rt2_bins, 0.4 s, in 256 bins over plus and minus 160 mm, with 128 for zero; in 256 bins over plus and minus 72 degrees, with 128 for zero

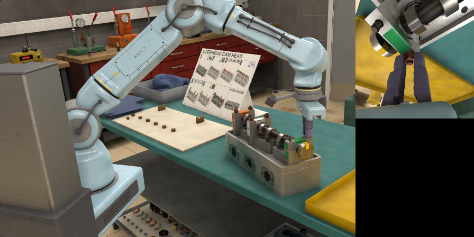R 276 -564 165, 0 0 -100, 94 35 0, 12. Base. Camera -688 -627 535, 87 39 -32, 38 -92 -9

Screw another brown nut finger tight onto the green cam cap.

0 129 126 128 128 128 86 254 128 128 128
